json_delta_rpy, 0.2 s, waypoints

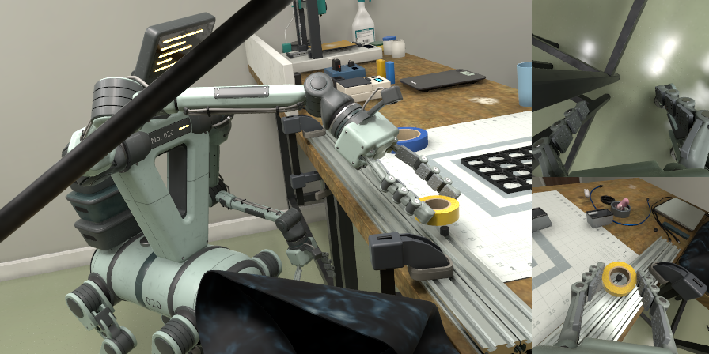R 867 -178 969, 81 -13 -58, -16 -99 0, 59. L 328 269 394, 26 11 -96, -12 -98 -14, 116. Camera 1136 -861 1310, -60 71 -36, 79 60 -14

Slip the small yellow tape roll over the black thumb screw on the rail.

{"right": {"position": {"x": 1.1, "y": -3.7, "z": -1.2}, "rotation": {"roll": -0.3, "pitch": -0.3, "yaw": -0.8}, "grip": 0.43}}
